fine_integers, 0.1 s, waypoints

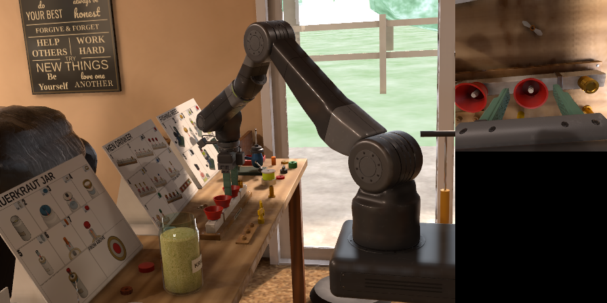R 549 -404 874, 0 0 -100, 5 -100 0, 74. Base. Camera -12 1274 1409, 31 -92 -23, -95 -30 -7
54891,-40414,87397,-31395,-806,19,7380,0,0,0

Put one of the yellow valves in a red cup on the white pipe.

54889,-40442,87814,-31419,-801,-78,7380,19,-33,12
